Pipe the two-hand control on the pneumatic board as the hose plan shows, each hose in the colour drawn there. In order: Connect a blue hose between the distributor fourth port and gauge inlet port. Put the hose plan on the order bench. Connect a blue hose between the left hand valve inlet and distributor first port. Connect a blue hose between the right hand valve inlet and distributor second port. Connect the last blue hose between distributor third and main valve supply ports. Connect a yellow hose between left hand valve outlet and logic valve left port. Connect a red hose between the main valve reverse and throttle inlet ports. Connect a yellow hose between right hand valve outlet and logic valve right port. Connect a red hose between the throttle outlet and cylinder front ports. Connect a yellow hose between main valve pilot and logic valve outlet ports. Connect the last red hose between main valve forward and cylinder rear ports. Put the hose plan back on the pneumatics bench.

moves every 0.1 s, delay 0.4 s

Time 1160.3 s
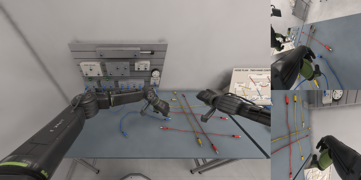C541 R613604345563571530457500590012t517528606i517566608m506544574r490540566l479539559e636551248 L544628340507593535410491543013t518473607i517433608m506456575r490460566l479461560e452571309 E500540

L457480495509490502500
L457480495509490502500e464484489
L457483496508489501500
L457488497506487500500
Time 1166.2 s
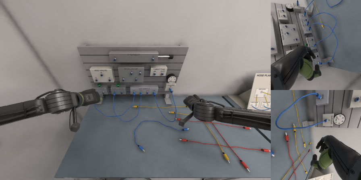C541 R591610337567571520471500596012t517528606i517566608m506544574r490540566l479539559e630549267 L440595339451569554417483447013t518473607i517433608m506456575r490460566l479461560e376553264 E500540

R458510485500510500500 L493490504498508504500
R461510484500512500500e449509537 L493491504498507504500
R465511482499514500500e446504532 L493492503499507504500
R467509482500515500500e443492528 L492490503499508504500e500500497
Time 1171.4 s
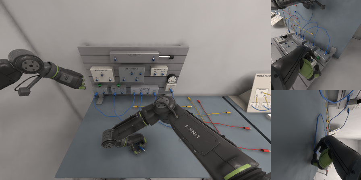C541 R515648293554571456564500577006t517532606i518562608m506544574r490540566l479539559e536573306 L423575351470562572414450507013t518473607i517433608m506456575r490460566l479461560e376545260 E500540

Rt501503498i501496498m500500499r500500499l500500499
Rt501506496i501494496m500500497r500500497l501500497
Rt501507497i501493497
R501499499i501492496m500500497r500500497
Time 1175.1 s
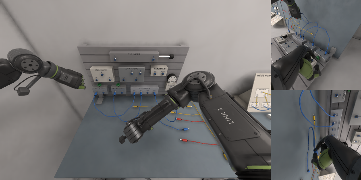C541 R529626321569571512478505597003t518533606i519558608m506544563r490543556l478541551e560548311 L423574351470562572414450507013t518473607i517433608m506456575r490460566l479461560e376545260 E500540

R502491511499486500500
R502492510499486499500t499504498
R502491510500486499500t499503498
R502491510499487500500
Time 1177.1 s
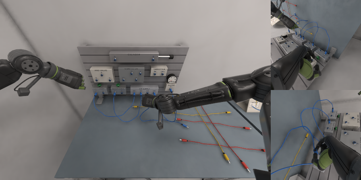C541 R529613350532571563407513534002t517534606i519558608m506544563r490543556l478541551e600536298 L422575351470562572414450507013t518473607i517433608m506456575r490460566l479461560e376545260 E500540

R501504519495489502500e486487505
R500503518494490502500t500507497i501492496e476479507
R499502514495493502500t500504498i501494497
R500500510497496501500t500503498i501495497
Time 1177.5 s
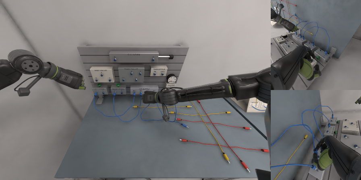C541 R528614358518573566402514511003t518534606i519558608m506545563r490543556l478541551e602535296 L422575351470562572414450507013t518473607i517433608m506456575r490460566l479461560e376546260 E500540

R501499505499498500500
hold
R502500498r500500501
hold
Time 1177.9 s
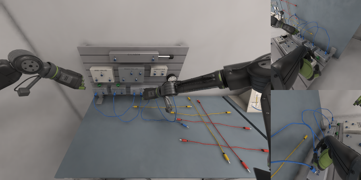C541 R527616365508578562401512498003t518534606i518558608m506545563r490543556l478541551e593528298 L422575351470562572414450507013t518473607i517433608m506456575r490460566l479461560e376546259 E500540

hold
hold
R500499498
hold
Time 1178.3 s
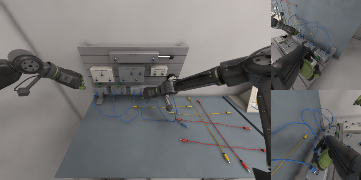C541 R527615366507578562401512497003t518534606i518558608m506545563r490543556l478541551e589524299 L422575351470562572414450507013t518473607i517433608m506456575r490460566l479461560e376545259 E500540

hold
hold
hold
hold
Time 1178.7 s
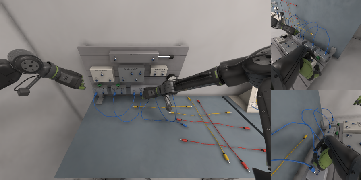C541 R527615366507578562401512497003t518534606i518558608m506545563r490543557l478541551e589524299 L422575351470562572414450507013t518473607i517433608m506456575r490460566l479461560e376545259 E500540

hold
Re503504501
Re509510500
Re515517499
R501500498e519523499
Re521528498
R500499498e520531497
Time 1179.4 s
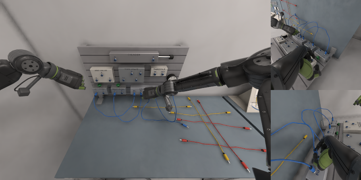C541 R527616366507578562401512497003t518534606i518558608m506545563r490543557l478541551e590525299 L422575351470562572414450507013t518473607i517433608m506456575r490460566l479461560e376546259 E500540

Re518533497
Re516532496
Re512532496
R501500499500499501500e510534496
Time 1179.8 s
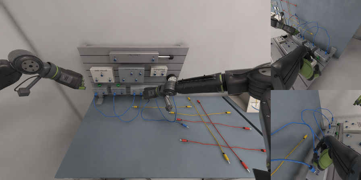C541 R527616366508578562401512497003t518534606i518558608m506545563r490543557l478541551e598534299 L422575351470562572414450507013t518473607i517433608m506456575r490460566l479461560e376545259 E500540

Re508530496
R502498500
hold
hold
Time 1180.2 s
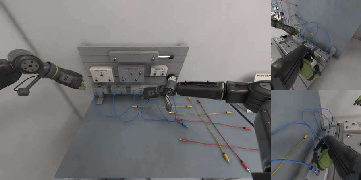C541 R527615366508578562401512497003t518534606i518558608m506545563r490543557l478541551e605547297 L422575351470562572414450507013t518473607i517433608m506456575r490460566l479461560e376545259 E500540

hold
hold
hold
R500499500501500500500
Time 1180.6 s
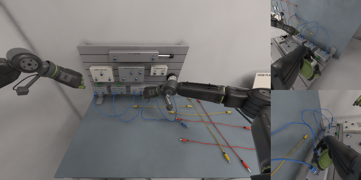C541 R527614366506578562401511496003t518534606i518558608m506545563r490543557l478541551e607554296 L422574351470562572414450507013t518473607i517433608m506456575r490460566l479461560e376545260 E500540

R500499502
R500499503501499500500
R500499504502499500500
R501499504502499500500
R501499504
R500499503501499500500
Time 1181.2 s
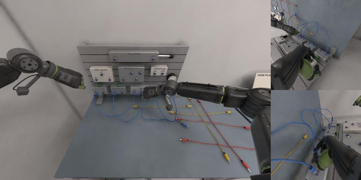C541 R527615367506578563401511496003t518534606i518558608m506545563r490543557l478541551e606554296 L422574351470562572414450507013t518473607i517433608m506456575r490460566l479461560e376545260 E500540

R499499502
R500499501501499500500
R500499501
R501499501
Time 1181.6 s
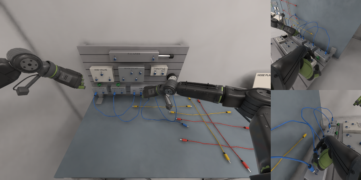C541 R527614369506576564401512495003t518534606i518558608m506545563r490543557l478541551e606555296 L422574351470562572414450507013t518473607i517433608m506456575r490460566l479461560e376545260 E500540

R501499501
R501499502
hold
R501499501
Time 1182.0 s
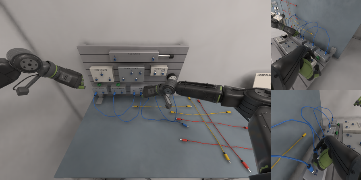C541 R526615370505576565401512494003t518534606i518558608m506545563r490543557l478541551e605555297 L422574351470562572414450507013t518473607i517433608m506456575r490460566l479461560e376545260 E500540

R501499502
R500499502
R500499502
R501499502t499504498
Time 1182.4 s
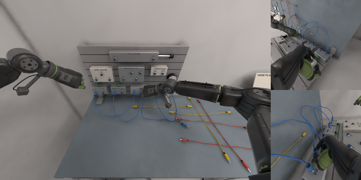C541 R526615371505576565401512494003t518534606i518558608m506545563r490543557l478541551e605555297 L422574351470562572414450507013t518473607i517433608m506456575r490460566l479461560e376545260 E500540

Rt499505498i501494497r500500499
R501499499t499506498i501493497
Rt500507497i502492496
Rt500507497
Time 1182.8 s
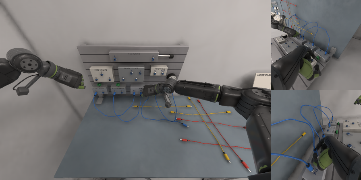C541 R526615372505576565401512494003t518534606i518558608m506545563r490543557l478541551e604555298 L422574351470562572414450507013t518473607i517433608m506456575r490460566l479461560e376545260 E500540

Rt500508497
Ri501492496
hold
Rt500507497
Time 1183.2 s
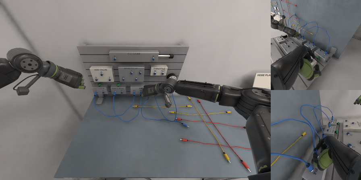C541 R526615372505576565401512494003t518534606i518557608m506545563r490543556l478541551e604555298 L422574351470562572414450507013t518473607i517433608m506456575r490460566l479461560e376545260 E500540

R500499500t501512494i502488493
R500499501t501513493
R500499502t501511495i502489494
Rt501513493i503487492
R501500502t500515492i502486491
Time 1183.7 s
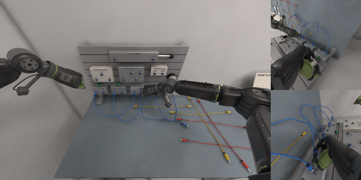C541 R527614372505576565401512494002t518534606i519557608m506545563r490543556l478541551e604555298 L422574351470562572414450507013t518473607i517433608m506456575r490460566l479461560e376545260 E500540

R500500502t500517491i502485490
R501499503t501519489i504483489
R500499503
R500499504
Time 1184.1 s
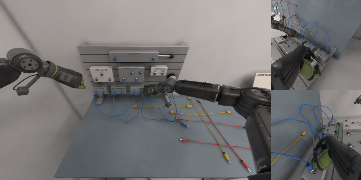C541 R526614373505576565401512494002t519534606i520557608m506545563r490543556l478541551e604555298 L422574351470562572414450507013t518473607i517433608m506456575r490460566l479461560e376545260 E500540

R501499504
R501499505
R502499505
R502499506
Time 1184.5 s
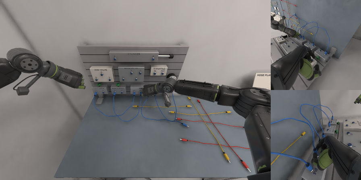C541 R526615374505576565401512494002t519534606i518557608m506545563r490543556l478541551e603556299 L422574351470562572414450507013t518473607i517433608m506456575r490460566l479461560e376545260 E500540

R501499506
R501499507
R501499506
R501499506
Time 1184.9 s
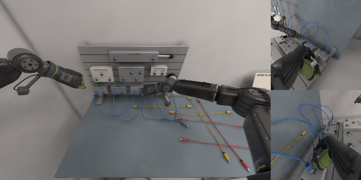C540 R526615375505576565401512493002t520534606i519557607m506545563r490543556l478541551e603556299 L422574352470562572414450507013t518473607i517433608m506456575r490460566l479461560e376545261 E500540

R501499506
hold
hold
hold
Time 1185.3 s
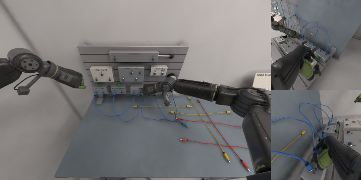C541 R526615376505576565401512494002t520533606i519557607m506545563r490543556l478541551e602556300 L422574352470562572414450507013t518473607i517433608m506456575r490460566l479461560e376545261 E500540

R501499505
R501499504
R501499503
R501499502
R501499501
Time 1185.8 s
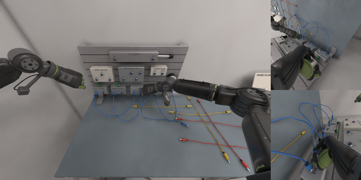C540 R526615376505576565401512493002t520533606i519557607m506545563r490543556l478541551e602556300 L422574352470562572414450507013t518473607i517433608m506456575r490460566l479461560e376545261 E500540

R501499500
R501499499
R501499498t499519489
R501499497
